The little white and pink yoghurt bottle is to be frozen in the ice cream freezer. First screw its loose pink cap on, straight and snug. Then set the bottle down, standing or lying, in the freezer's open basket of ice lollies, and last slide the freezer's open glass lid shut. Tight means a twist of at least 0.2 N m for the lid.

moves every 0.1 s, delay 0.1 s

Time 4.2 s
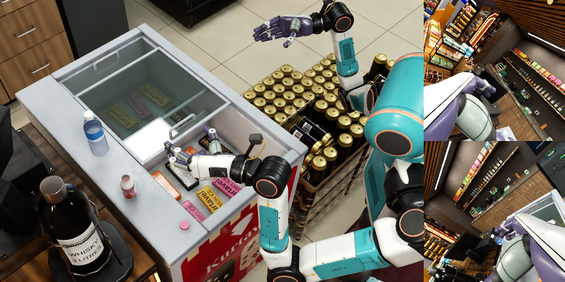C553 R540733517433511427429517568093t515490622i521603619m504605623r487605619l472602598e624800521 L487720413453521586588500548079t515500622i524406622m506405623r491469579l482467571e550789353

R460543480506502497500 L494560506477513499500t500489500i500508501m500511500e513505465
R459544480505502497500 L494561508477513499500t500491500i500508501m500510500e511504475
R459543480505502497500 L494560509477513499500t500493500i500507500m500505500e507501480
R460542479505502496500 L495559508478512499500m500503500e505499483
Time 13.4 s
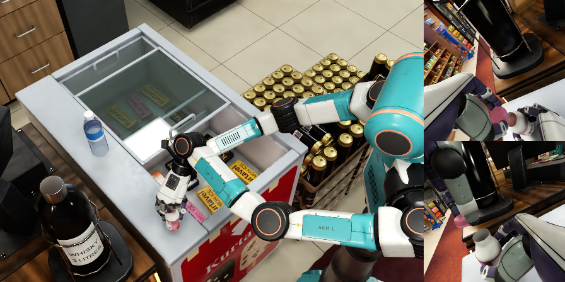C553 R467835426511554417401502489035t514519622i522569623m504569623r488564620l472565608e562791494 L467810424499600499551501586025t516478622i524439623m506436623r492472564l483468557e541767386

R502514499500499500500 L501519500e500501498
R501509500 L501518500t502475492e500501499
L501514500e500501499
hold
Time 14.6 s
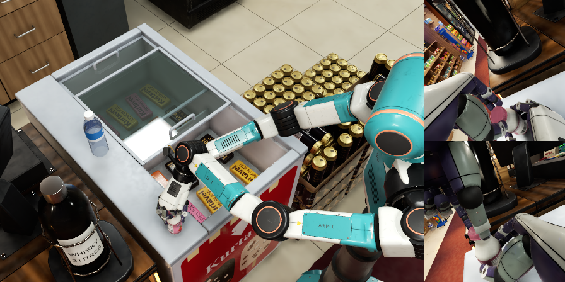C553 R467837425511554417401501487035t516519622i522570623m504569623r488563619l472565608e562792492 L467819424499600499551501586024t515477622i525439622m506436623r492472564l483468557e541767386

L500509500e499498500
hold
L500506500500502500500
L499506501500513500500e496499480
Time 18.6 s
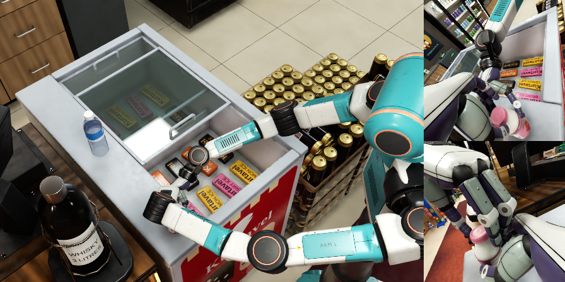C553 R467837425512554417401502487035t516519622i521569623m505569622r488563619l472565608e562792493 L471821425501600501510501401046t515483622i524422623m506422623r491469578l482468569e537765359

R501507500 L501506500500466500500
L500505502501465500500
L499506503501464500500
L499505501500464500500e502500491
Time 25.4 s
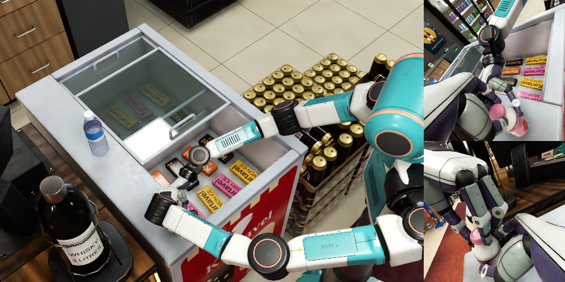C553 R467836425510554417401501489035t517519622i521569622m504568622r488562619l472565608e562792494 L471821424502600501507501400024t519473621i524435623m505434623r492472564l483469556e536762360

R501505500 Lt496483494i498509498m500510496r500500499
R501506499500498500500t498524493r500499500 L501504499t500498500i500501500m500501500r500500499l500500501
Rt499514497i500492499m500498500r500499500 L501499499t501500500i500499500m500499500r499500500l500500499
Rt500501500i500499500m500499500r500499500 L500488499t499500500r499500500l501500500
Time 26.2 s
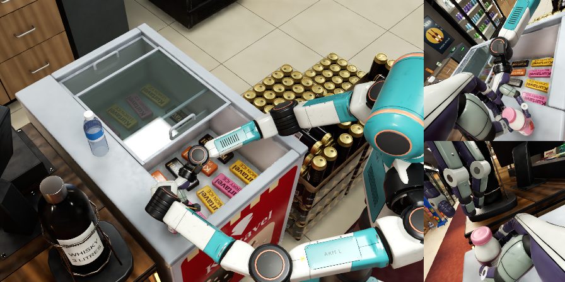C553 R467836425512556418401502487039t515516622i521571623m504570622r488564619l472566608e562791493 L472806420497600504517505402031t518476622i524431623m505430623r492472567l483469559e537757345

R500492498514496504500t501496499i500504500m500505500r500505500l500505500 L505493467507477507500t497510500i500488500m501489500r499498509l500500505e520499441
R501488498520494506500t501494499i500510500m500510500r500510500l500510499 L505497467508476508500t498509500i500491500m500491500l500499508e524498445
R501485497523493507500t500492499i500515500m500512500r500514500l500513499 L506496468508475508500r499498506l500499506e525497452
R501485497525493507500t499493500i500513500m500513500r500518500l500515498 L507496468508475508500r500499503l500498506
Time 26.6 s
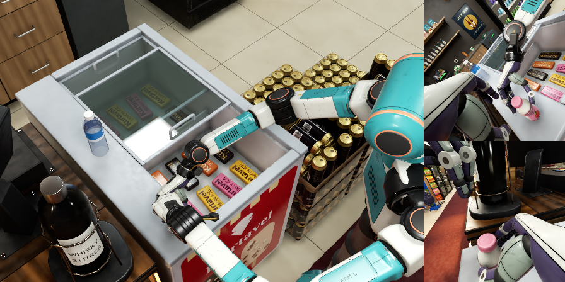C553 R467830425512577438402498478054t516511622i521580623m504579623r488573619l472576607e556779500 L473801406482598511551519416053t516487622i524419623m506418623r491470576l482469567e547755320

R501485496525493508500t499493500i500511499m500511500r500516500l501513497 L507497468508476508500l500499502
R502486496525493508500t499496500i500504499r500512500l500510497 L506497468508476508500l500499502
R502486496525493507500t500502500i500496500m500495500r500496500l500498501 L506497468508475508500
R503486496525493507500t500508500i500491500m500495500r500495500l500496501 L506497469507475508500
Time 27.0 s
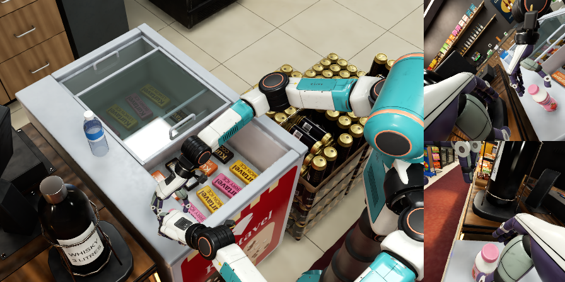C553 R468821425507596473405498467068t515506622i521589622m504588623r488588619l472588605e550766500 L475797392465593513574536443055t515488622i524418623m506418623r491469578l482468570e559760306

R503489496522494506500t500509500i500491501m500495500 L505498469507475508500
R501493496517495505500t500503500m500496500r500497500l500497501 L504498468507475508500
R500497497511497503500t500501500 L504498468507475508500
L504498469507475508500
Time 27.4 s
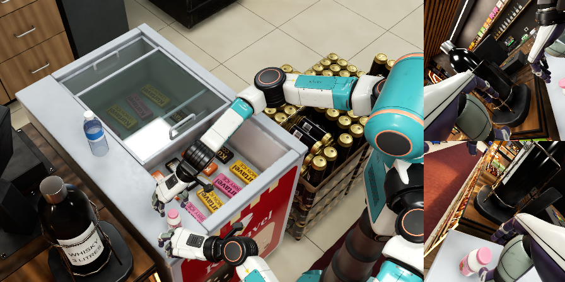C553 R468815424500600499408500460053t515512622i521580623m504581623r488581619l472582606e545759496 L476793378450586507584550479055t516488622i524418623m506418623r491469578l482468570e569769301

Rt500503500 L503500471506477508500
R501506501500500500500t500504500m500498500 L502501479505482506500
Rt500499500i500503500m500499500 L501503487503489503500e501504501
Rt500501500i500500499e499496501 L500505495501495501500e498500501
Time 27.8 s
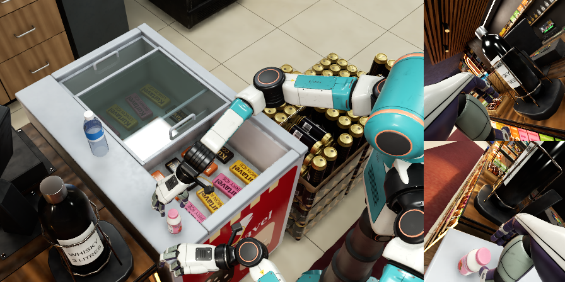C553 R468815424500600500408500460050t515515622i521580623m504579623r488581619l472582606e545759496 L477791368441581500581558505055t516488622i524418623m506418623r491469578l482468570e573773301

Rt500507499i500499500m500498500
Rt501516497i500494500m500496499
Rt500499500i500499500m500501500
Ri500501500
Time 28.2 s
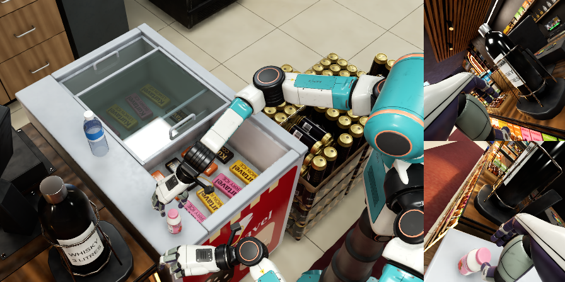C553 R468815424500600500408500460038t516524620i521577623m504577622r488581619l472582606e545758496 L477791368441581499581559506055t516488622i524418623m506418623r491469578l482468570e572773301

Rt499491502i500502500
R501510499t500493501i500504500m500504500r500503500l500503499
R501516498t500496500
R501518498i500503500m500503500
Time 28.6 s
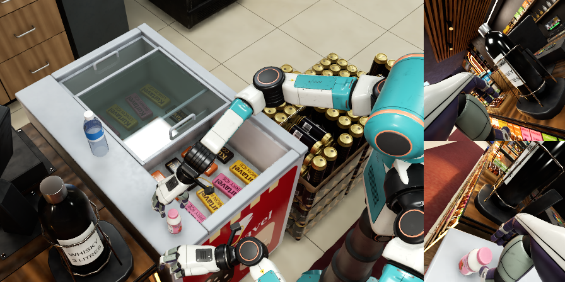C553 R468818423500600500408500460053t515513622i521582623m504582623r488583619l472584606e545760495 L477791368441581499581559506055t516488622i524418623m506418623r491469578l482468570e572773301

R501517499
R501513500
hold
hold
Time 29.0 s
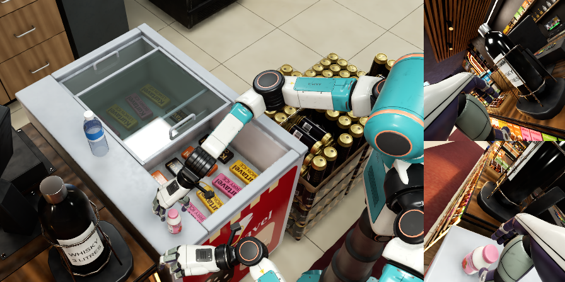C553 R468821423500600500408500460056t515512622i521583623m504583623r488584619l472584606e545761495 L477791368441581499581559506055t516488622i524418623m506418623r491469578l482468570e572773301

Rt500501500i500501500m500499500r500499500l501499500
Rt500504500i500497500m500495500r500495500l501495501
Rl500496501
Rt500504500m500495500r500495500l500499500
Ri500497500m500495500r500495500l500498500
Ri500497500m500495500r500495500l500497501
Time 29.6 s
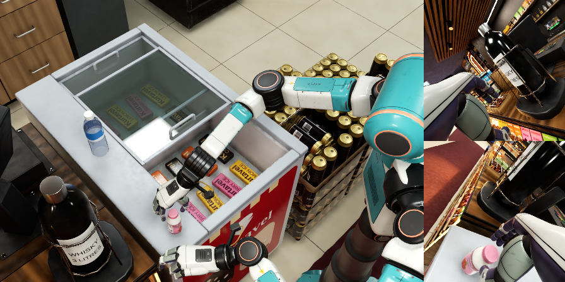C553 R468821423500600500408500460047t515517622i521580623m504577623r488578620l472581606e545761495 L477791368441581499581559506055t516488622i524418623m506418623r491469578l482468570e572773301

R501505499t500501500m500495500r500495500l500499500 L501505500
R500505500t500502500i500497500m500495500r500495500l500497501
R500505501t500503500i500495500m500495500r500495500l500497501 L500505501
Rt500503500i500494500m500495500r500495500l500495501
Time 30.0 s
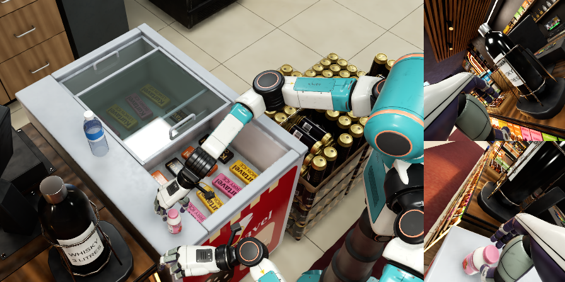C553 R468821423500600500408500460040t515519622i521576623m504571623r488571620l472577607e545761495 L477791368441581499581559506055t516488622i524418623m506418623r491469578l482468570e572773301

Rt500504500i500493500m500495500r500495500l500495501
Rt500504500i500493500m500495500r500495500l500495500
R501505499500499500500t500505500i500493500m500495500r500495500l500496500 L501505499
R501505499t500501500i500493500m500499500r500495500l500497500
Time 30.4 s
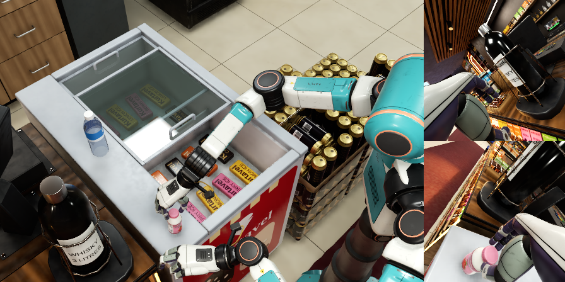C553 R468821423500600500408500460030t515522622i521568623m504566623r488565620l472571608e545761495 L477791368441581499581559506055t516488622i524418623m506418623r491469578l482468570e572773301

Rt500499500i500493499r500495500l500495500
Rt500506499i500496499m500497499r500495500l500492500 L500505500
Rt501517496i500493499m500495499l500491500
Rt501519495
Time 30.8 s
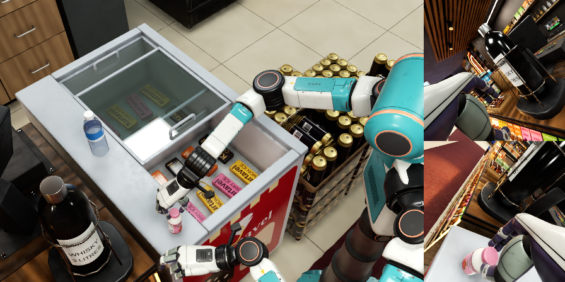C553 R468821423500600500408500460028t515522622i521565623m504565623r488559620l472564608e545761495 L477791368441581499581559506055t516488622i524418623m506418623r491469578l482468570e572773301

Rt501518495i500492498m500495498
Ri499489497m501492497
hold
R500503500
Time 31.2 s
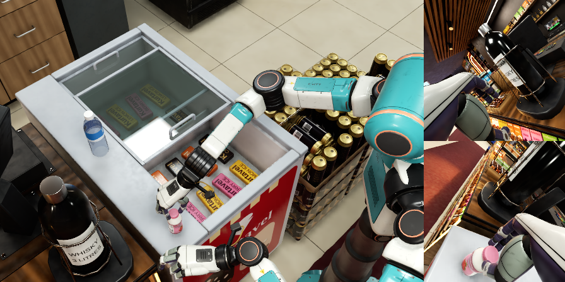C553 R468821423500600500408500460026t515524622i521565623m504566623r488559620l472561608e545761495 L477791368441581499581559506055t516488622i524418623m506418623r491469578l482468570e572773301

R500493500500501500500
R501482502500503500500
R506478516500504500500
R511481533500505500500t502519494i500489498
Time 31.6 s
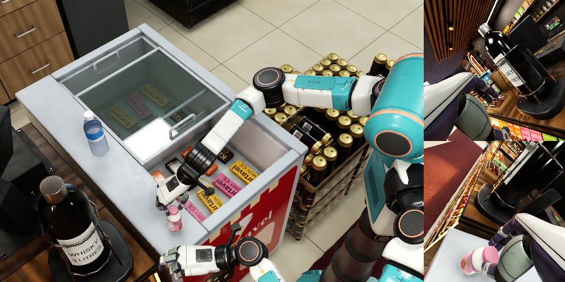C553 R469813425500600500407500463026t515524622i521565623m504566623r488559620l472561608e546758498 L477791368441581499581559506055t516488622i524418623m506418623r491469578l482468570e572773301

R516491546500506500500t502521493i500488497m500491496e519490539
R520501552500506500500t503523492i499486497m500490496e525493542 L502504501
R519505553500505500500e528496540
R517506553500505499500e529494537
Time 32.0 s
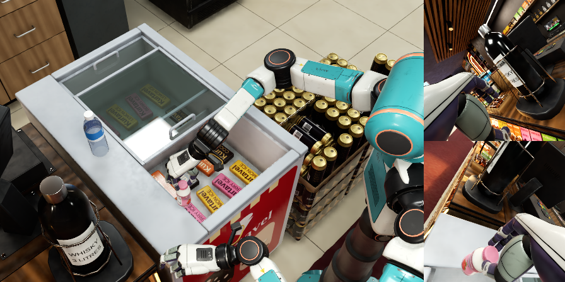C553 R477810448500600500404500472026t516525622i521566623m504566623r488559620l472561608e557755516 L477791368441581499581559506055t516488622i524418623m506418623r491469578l482468570e572773301

R516505553500505499500
R517504553500505500500
R519506552500505500500
R519509552500506500500
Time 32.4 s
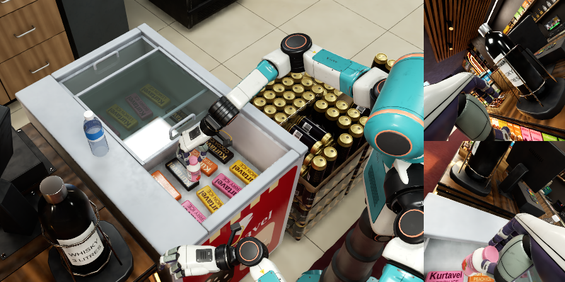C553 R485810472500600500402500479026t517525622i521566623m503566623r488559620l472561608e572753531 L477791368441581499581559506055t516488622i524418623m506418623r491469578l482468570e572773301

R519519551500506499500t500522492i500485496
R517529548500506499500
R513542536501506500500e519505509
R509553523501505500500e508510502
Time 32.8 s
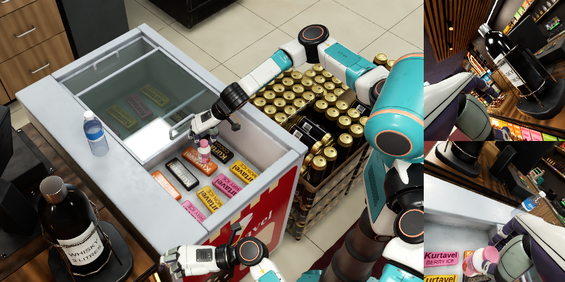C553 R492820492500600500401500489025t515525621i522565623m503566623r488559620l472561608e584753539 L477791368441581499581559506055t516488622i524418623m506418623r491469578l482468570e572773301

R505559511500504500500
R502561504500503500500
R501562501500503500500
R500562500500503500500
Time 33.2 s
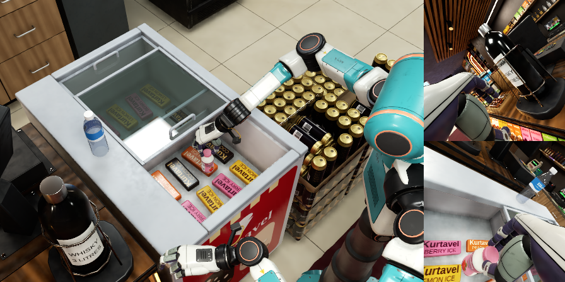C553 R494846495501600500400501494025t515525621i522565623m503566623r488559620l472561608e583763535 L477791368441581499581559506055t516488622i524418623m506418623r491469578l482468570e572773301

R501562499500503500500
R501561499t503522493m501490496e492530480
R500560499501501501500e492530477
R500558500e493531475
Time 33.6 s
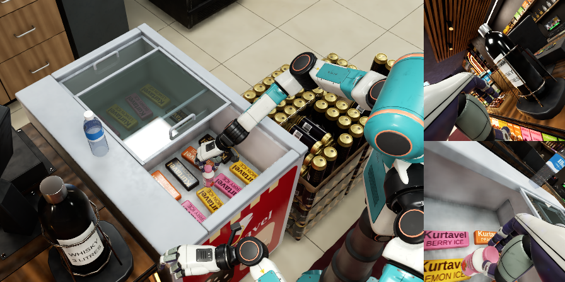C553 R494871495501600500400501497025t515525622i522565623m504566623r488559620l472561608e579777526 L477791368441581499581559506055t516488622i524418623m506418623r491469578l482468570e572773301

R501550500e495528477
R500539499e496522480
R499527499e497515485
R500519500e498509490
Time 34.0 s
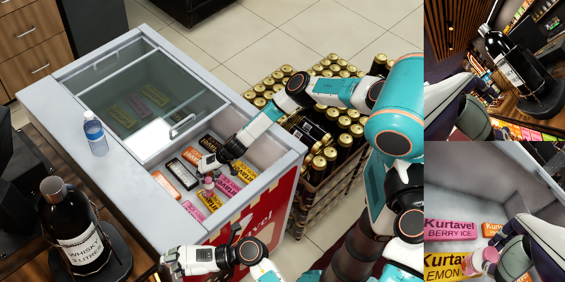C553 R494887495501600500400501497025t515525622i522565623m504566623r488559620l472561608e577787517 L477791368441581499581559506055t516488622i524418623m506418623r491469578l482468570e572773301

R500511500
R501508500
R501508501
hold
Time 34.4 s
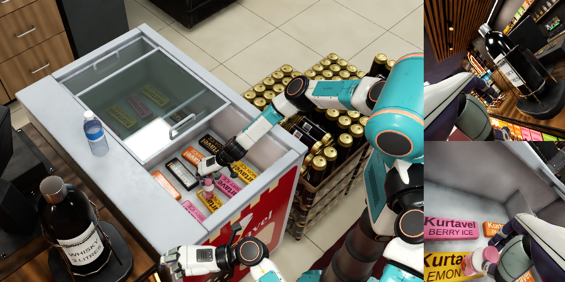C553 R494888495500600500400500497025t515525622i522564623m504565623r488559620l472561608e576787516 L477791368441581499581559506055t516488622i524418623m506418623r491469578l482468570e572773301

R500501500
hold
hold
hold
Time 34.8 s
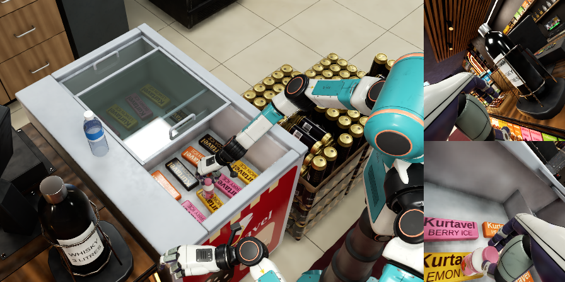C553 R493887495500600501400500497025t515524622i522564623m504565623r488559620l472561608e576787516 L477791368441581499581559506055t516488622i524418623m506418623r491469578l482468570e572773301

hold
R500505500t502516496i499491498m501493498
Rt501505499i499497499m500498499
Rt500499500i500501500m500501500
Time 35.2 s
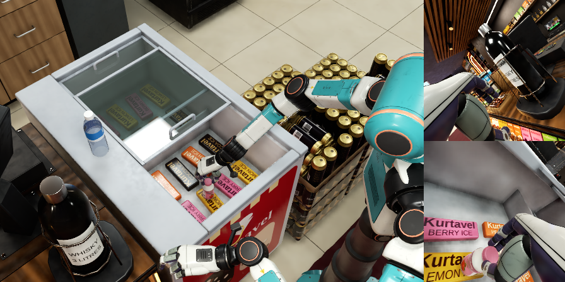C553 R493887495500600500400500497026t516524622i522565623m504566623r488559620l472561608e576787516 L477791368441581499581559506055t516488622i524418623m506418623r491469578l482468570e572773301

Rr500501500l500501500
Ri500501500m500501500r500502500l500502500
Rt500500499m500501500
Rt500497500i500503500m500503500r500504500l500504500
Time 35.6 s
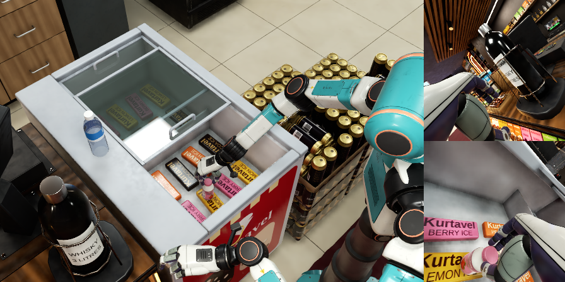C553 R493887495500600500400500497030t516522622i522567623m504568623r488560620l472562608e576787516 L477791368441581499581559506055t516488622i524418623m506418623r491469578l482468570e572773301

Rt500494500i500509500m500508500r500508500l500509500
Rt500492500i500512500m500510500r500510500l499514500
Rt500491500i499512500m500512500r500515500l499515499
Rt499494500i499508500l500514498
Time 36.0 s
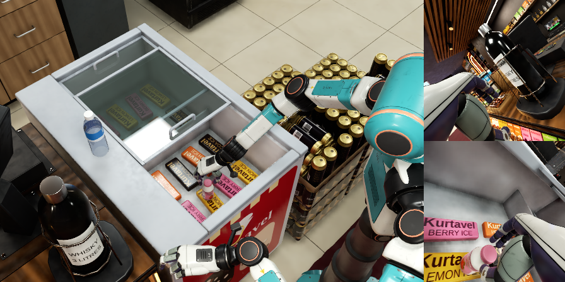C553 R493887495500600500400500497048t516515622i522578623m504578623r488571620l471575608e576787516 L477791368441581499581559506055t516488622i524418623m506418623r491469578l482468570e572773301

Rt499498500r500512500l501509498
R500503500
R501495500
R501484500499501500500
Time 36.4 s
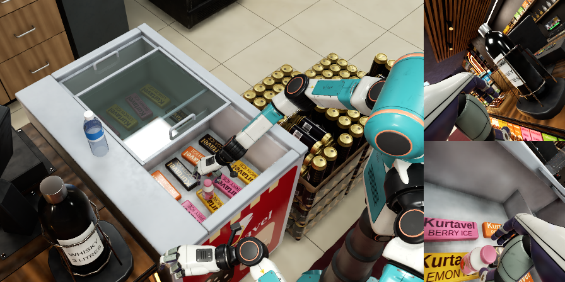C553 R494885495500600501400500497054t515513622i521582623m504582623r488582620l472584606e577786518 L477791368441581499581559506055t516488622i524418623m506418623r491469578l482468570e572773301

R499469502497503500500
R498458505495506501500t500501500m500497500r500498500l500498500
R498454510492512501500t500505500i500496500m500494500r500494500l500495501
R498452515489516501500t500508500i500493500m500491500r500491500l500492502e515473525
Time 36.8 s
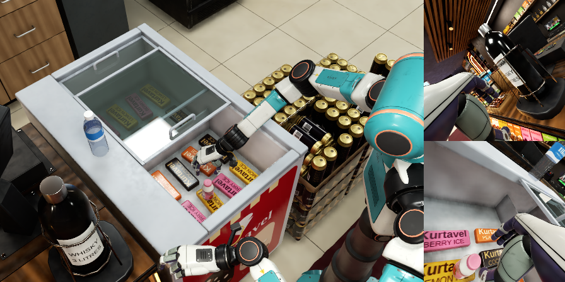C553 R493866497499600493400499508052t515514622i521582623m504580623r488581620l472582606e582776528 L477791368441581499581559506055t516488622i524418623m506418623r491469578l482468570e572773301

R497452517487518502500t500510500i500490500m500494500r500495500e515472523
R495454518487518502500i500492500m500494500r500495500l500494501
R491457523487519502500t501503499i500499499m500497499r500496500
R488461529486519502500t500493500i500498500m500498500r500498500l500499500
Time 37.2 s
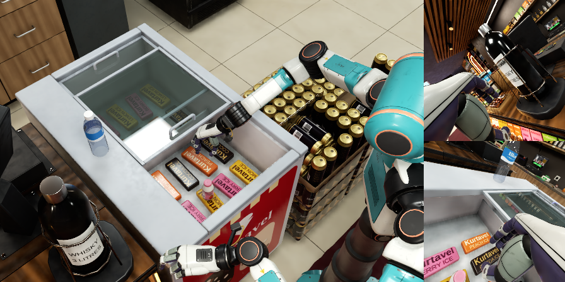C553 R490843506490596475407500536034t515523622i521572623m504572623r488573620l472574608e588765537 L477791368441581499581559506055t516488622i524418623m506418623r491469578l482468570e572773301

R484471538486519501500t500496500r500498500l500499500
R480481545487518501500t500500501 L500505500
R479490548489517502500t500504500
R479496548489516502500t500505500
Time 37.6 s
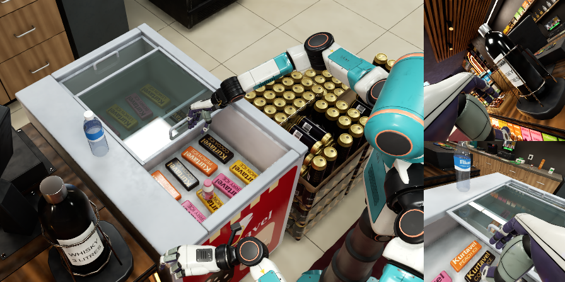C553 R482832524479589460420508560035t515521622i521571623m504571623r488572620l472574608e589761539 L477791368441581499581559506055t516488622i524418623m506418623r491469578l482468570e572773301

R478500545490515502500t500508498i500496499m500497499
R479506538491514502500t500502500i500500499m500500499
R486518518495509501500i500501500
R492525501m500501500e487508490
